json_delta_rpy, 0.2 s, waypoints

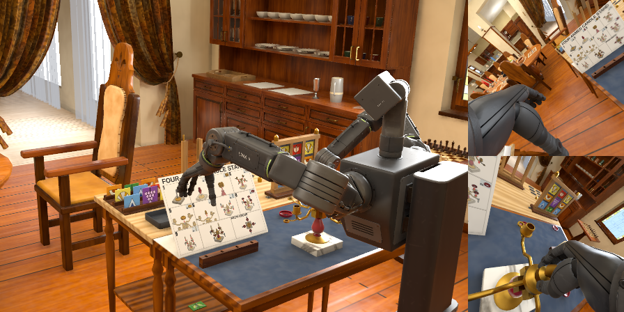R 443 -242 196, -1 2 -100, 58 -81 -2, 17, tips 9 24 104, 22 52 105, 5 56 105, -8 35 47, -18 35 43. L 342 455 404, 0 0 -100, -100 0 0, 81, tips 13 10 103, 18 -89 104, 3 -90 105, -11 -90 102, -24 -88 86. Base. Camera -657 1361 918, 67 -69 -28, -71 -70 3

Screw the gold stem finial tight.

{"right": {"position": {"x": 0.4, "y": -2.8, "z": 1.8}, "rotation": {"roll": -1.2, "pitch": -0.6, "yaw": -35.5}, "grip": 0.03, "thumb": {"thumb_x": 8.9, "thumb_y": 19.3, "thumb_z": -6.2}, "index": {"index_x": -3.1, "index_y": -10.3, "index_z": -3.2}, "middle": {"middle_x": -0.1, "middle_y": -11.9, "middle_z": -4.8}, "ring": {"ring_x": -0.1, "ring_y": 0.1, "ring_z": -0.1}, "little": {"little_x": 0.3, "little_y": -0.4, "little_z": 0.7}}, "left": {"position": {"x": 0.0, "y": 0.5, "z": -0.1}, "rotation": {"roll": -0.1, "pitch": 0.0, "yaw": 0.0}}, "base": {"forward": 0.0, "left": 0.1, "turn_left": 0.0}}
